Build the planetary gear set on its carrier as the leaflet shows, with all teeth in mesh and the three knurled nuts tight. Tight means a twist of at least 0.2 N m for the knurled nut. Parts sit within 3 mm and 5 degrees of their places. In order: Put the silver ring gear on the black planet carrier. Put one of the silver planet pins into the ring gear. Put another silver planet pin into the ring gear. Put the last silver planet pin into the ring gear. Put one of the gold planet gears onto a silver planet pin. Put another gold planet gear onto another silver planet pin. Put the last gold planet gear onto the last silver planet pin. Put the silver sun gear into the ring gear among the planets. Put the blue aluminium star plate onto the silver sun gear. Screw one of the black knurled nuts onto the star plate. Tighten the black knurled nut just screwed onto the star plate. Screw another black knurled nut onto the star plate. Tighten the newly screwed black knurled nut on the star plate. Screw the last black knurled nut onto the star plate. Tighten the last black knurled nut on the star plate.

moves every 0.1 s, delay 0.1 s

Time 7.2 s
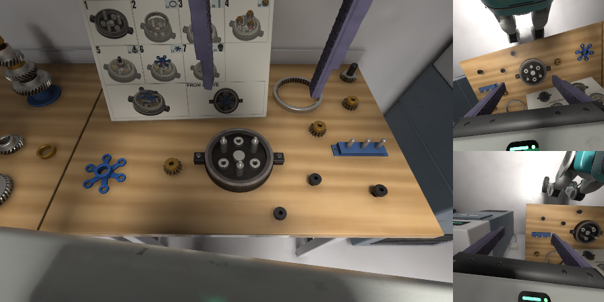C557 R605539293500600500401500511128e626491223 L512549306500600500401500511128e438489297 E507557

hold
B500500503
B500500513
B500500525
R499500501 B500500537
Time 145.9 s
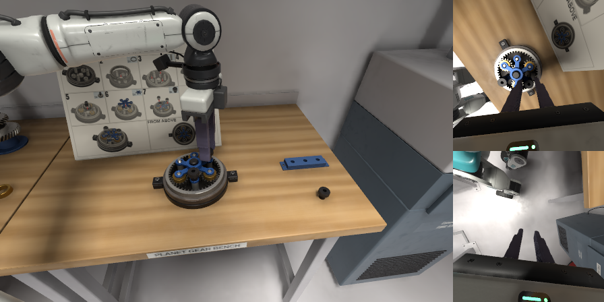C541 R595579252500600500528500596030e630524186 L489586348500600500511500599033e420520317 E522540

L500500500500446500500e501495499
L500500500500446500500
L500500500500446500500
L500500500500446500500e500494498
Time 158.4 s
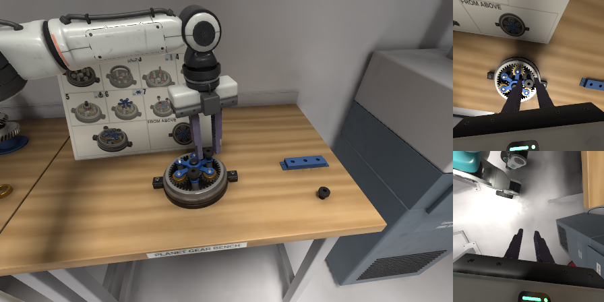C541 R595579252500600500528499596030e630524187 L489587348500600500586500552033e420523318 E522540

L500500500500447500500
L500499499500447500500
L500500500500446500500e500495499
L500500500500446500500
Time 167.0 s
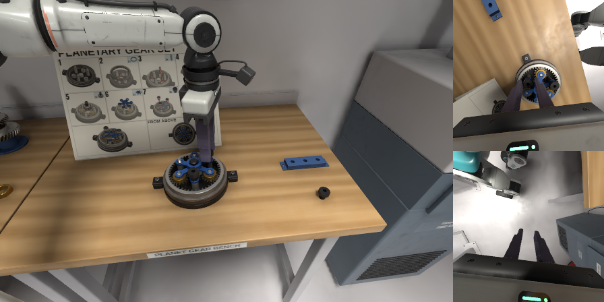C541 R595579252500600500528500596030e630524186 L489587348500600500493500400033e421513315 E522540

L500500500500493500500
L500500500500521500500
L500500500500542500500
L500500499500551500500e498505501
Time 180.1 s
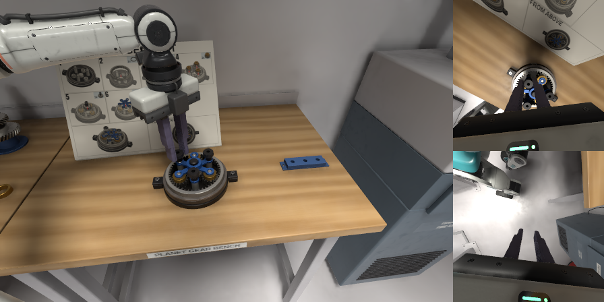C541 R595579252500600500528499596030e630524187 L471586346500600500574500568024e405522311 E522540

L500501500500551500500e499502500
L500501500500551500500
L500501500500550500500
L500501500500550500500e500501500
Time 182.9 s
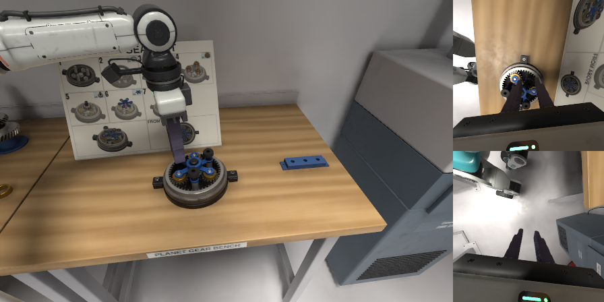C541 R595578252500600500528500596030e630524187 L471586346500600500454500589033e405521310 E522540

L500500500500446500500
L500500500500446500500
L500500500500446500500e500496499
L500500500500447500500
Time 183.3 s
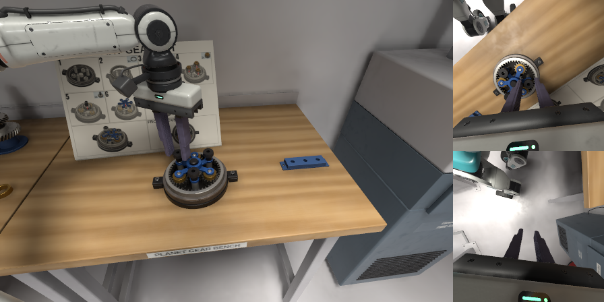C541 R595579252500600500528500596030e630524186 L471586346500600500404500526033e405519310 E522540

L500500500500447500500
L500500500500446499500e500495498
L500500500500446499500
L500500500500446500500
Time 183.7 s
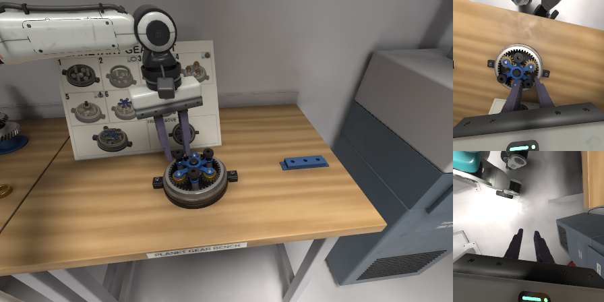C541 R595579252500600500528500596030e630524186 L471586346500600500415500447033e405517310 E522540

L500500500500446500500e501494499
L500500500500446500500
L500500500500447500500
L500500500500450500467e501494498
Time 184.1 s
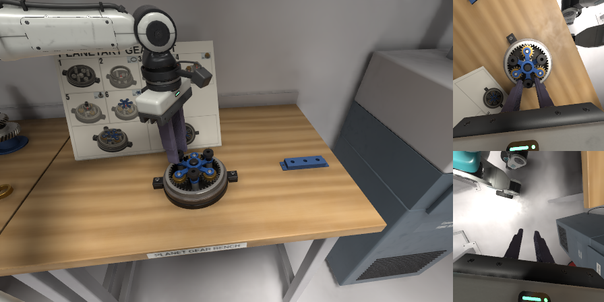C541 R595579252500600500528500596030e630524187 L471586346500600500481500402033e406515309 E522540

L500500500500469500500
L500499500501494500500
L500500500500522500500
L500500499500543500500
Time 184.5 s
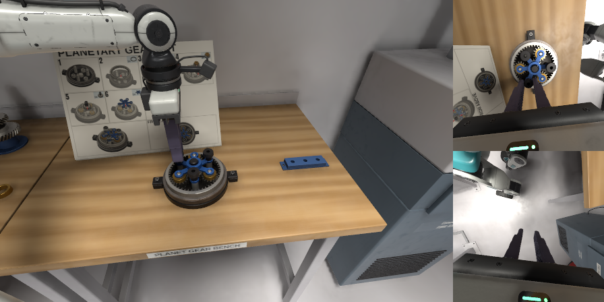C541 R595579252500600500528500596030e630524186 L471586346500600500511500401025e406513309 E522540

L500500499500552500500
L500500499500554500500e500503501
L500500499500554500500
L500500499500554500500
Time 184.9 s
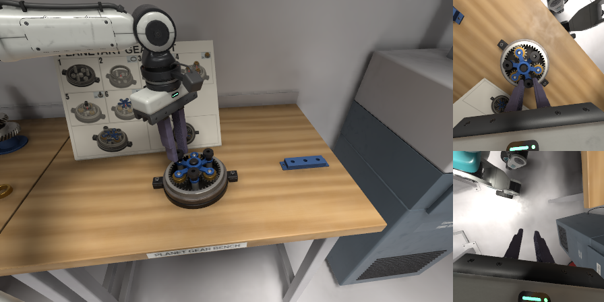C541 R595579252500600500528500596030e630524186 L471586346500600500438500422024e405516309 E522540

L500500499500554500500
L500500499500554501500e501502501
L500500499500554501500
L500500499500554501500
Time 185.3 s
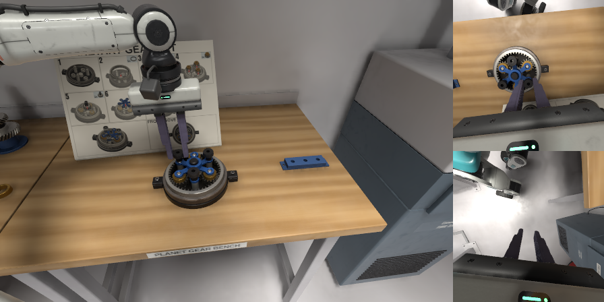C541 R595578252500600500528500596030e630524186 L471586346500600500400500492024e405518310 E522540

L500500499500554501500e502502502
L500500499500554501500
L500500499500553501500
L500500499500553501500e501502501
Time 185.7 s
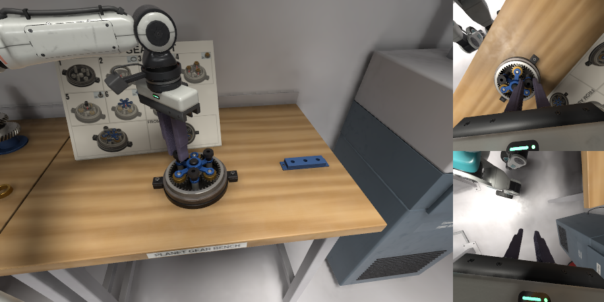C541 R595579252500600500528500596030e630524186 L471586346500600500426500568024e405519310 E522540

L500500499500554501500
L500500499500554501500
L499500499500554501500e499502500
L499500499500554500500
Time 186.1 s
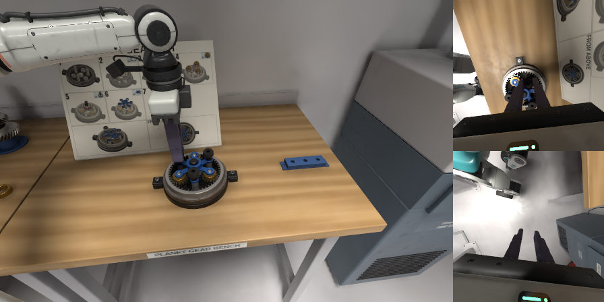C541 R595579252500600500528500596030e630524186 L471586346500600500499500600024e405521311 E522540

L500500500500554500500
L500500500500554501500e499502500
L500500500500554500500
L500500500500554500500
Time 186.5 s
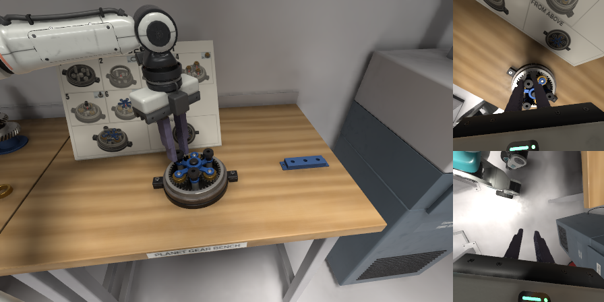C541 R595579252500600500528500596030e630524186 L471586346500600500573500568024e405522311 E522540

L500500500500554500500e499502500
L500500500500554500500
L500500500500554500500
L500500500500554500500e499502500
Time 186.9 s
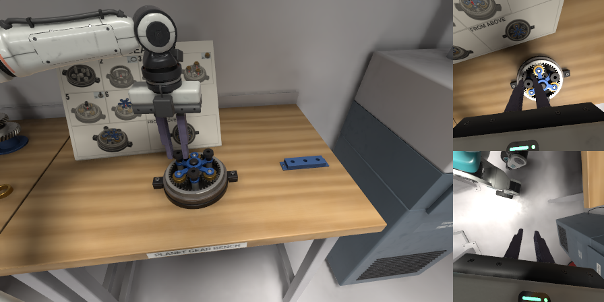C541 R595579252500600500528499596030e630524186 L471586346500600500600500493024e405524311 E522540

L500500500501554500500
L500500500500550500500
L500500500500531500500
hold
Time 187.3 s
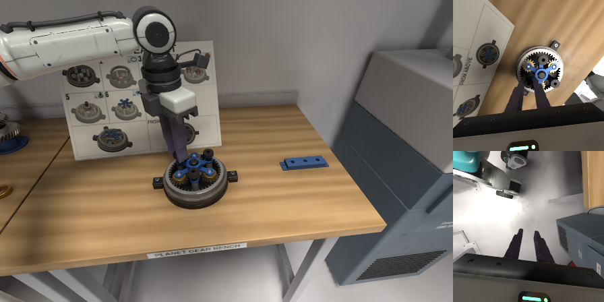C541 R595579252500600500528500596030e630524186 L471587346500600500568500427024e405525311 E522540

hold
hold
L500500500500500500510
L500500500500496500509
L500500500500477500500e500496499
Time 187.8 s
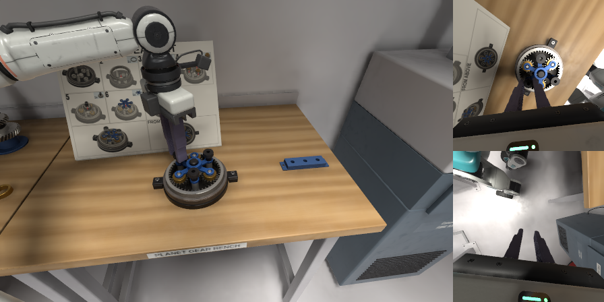C541 R595579252500600500528500596030e630524186 L471587346500600500566500425024e404526311 E522540

L500500500500457500500
L500500500500448500500
L500500500500446500500e501497500
L500500500500446500500
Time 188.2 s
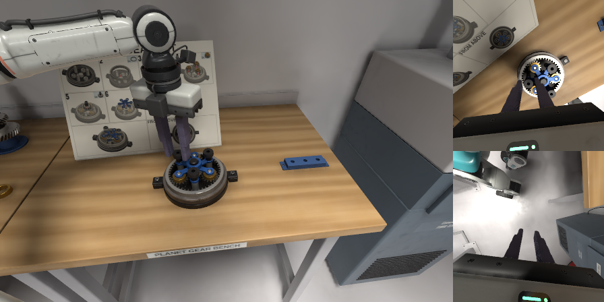C541 R595579252500600500528500596030e630524186 L471586346500600500598500479033e405525311 E522540

L500500500500446500500e502495500
L500500500500446500500
L500500500500447500500
L500500500500447500500e500496499
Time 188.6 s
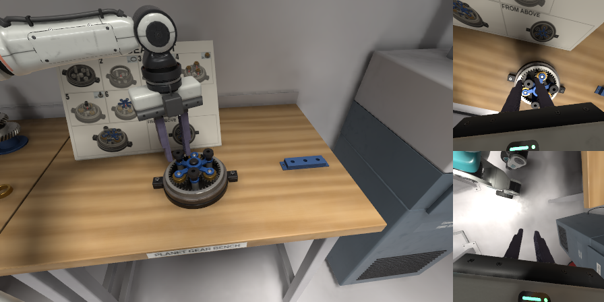C541 R595579252500600500528500596030e630524186 L471586346500600500582500557033e405523311 E522540

L500500500500446500500
L500499500500446500500
L500500500500446500500e500496499
L500500500500446500500
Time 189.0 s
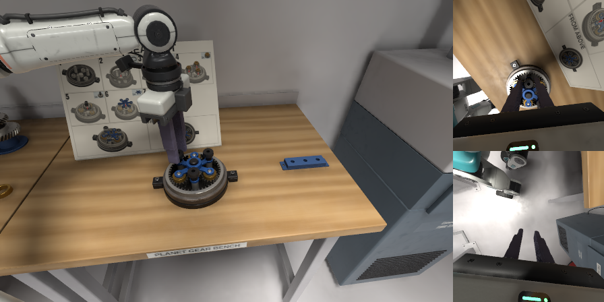C541 R595579252500600500528500596030e630524186 L471586346500600500514500599033e405522311 E522540

L500500499500446500500
L500501499500446500500e500496499
L500500500500447500500
L500499500500447499500
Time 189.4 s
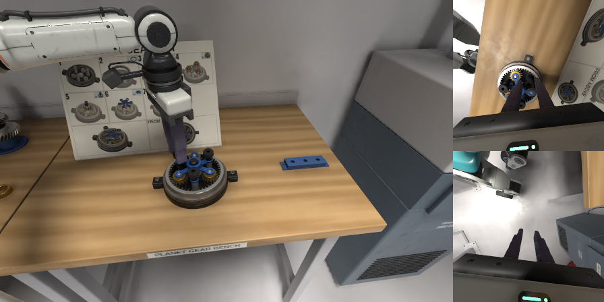C541 R595579252500600500528499596030e630524186 L471586346499600500437500577033e405520310 E522540

L500500500500446499500e500496499
L500500500500446500500
L500500500500446500500
L500500500500446499500e500495498
